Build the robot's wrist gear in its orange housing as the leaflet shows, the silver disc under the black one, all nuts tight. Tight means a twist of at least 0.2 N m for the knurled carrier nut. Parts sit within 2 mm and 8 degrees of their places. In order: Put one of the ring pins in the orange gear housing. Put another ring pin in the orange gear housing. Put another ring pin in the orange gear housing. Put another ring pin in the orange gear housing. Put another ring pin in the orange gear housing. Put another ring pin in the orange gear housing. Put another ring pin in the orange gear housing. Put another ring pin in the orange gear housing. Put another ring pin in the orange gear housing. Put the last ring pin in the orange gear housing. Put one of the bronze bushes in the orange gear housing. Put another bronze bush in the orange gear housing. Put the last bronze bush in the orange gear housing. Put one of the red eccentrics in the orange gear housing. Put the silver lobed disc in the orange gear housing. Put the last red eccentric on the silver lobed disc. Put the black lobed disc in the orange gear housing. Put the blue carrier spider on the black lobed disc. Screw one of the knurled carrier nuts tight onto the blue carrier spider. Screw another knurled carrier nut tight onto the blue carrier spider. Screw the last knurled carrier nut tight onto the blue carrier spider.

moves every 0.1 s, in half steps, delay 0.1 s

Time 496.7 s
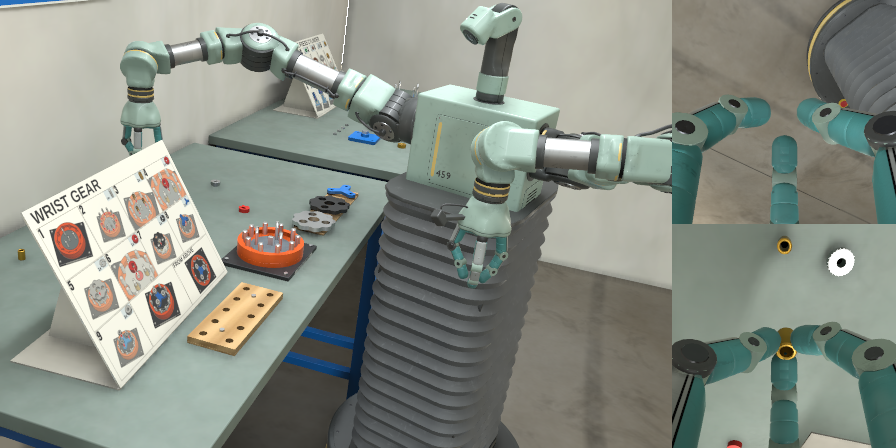C524 R396641645500600500590500457008t500489646i512507646m490506646e461570671 L575636521500600500426500567021t500518646i516491647m484491647e644570504

hold
hold
hold
hold
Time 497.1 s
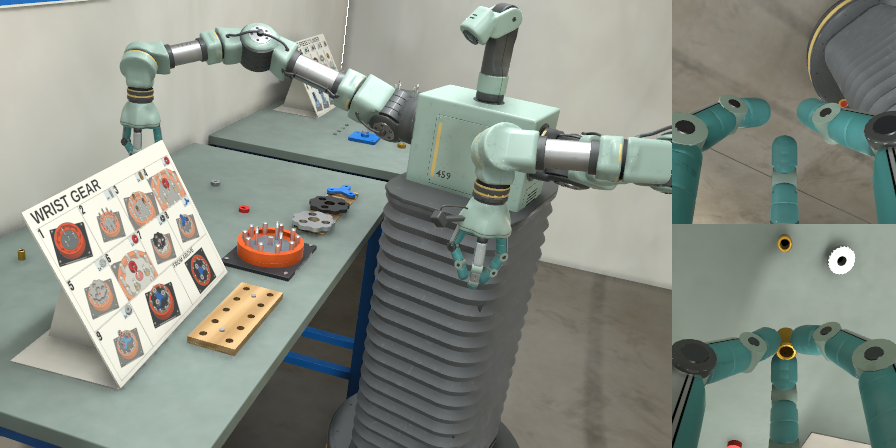C524 R396641645500600500590500457008t500489646i512507646m490506646e461570671 L575636521500600500426500567021t500518646i516491647m484491647e644570504

R531496490
R558496473
R590496457
R607496450
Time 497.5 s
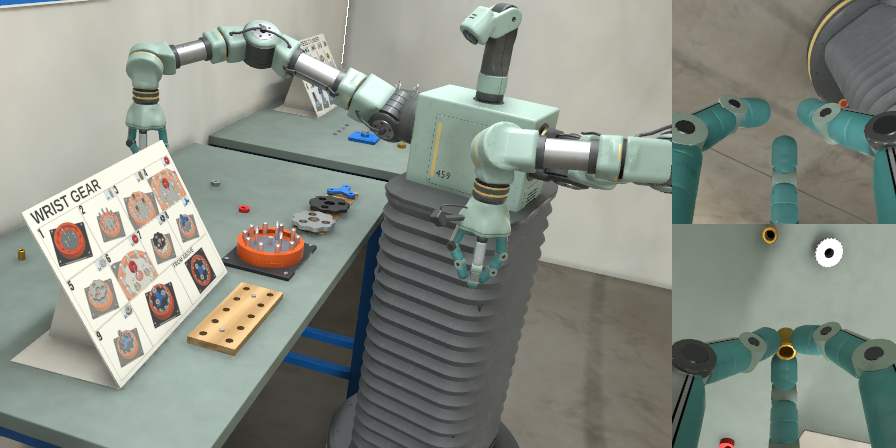C524 R402641642500600500590500457008t500489646i512507646m490506646e462569674 L575636521500600500426500567021t500518646i516491647m484491647e644570504

R616498445500498500500
R618498444
R618498444e514486522
R618498444
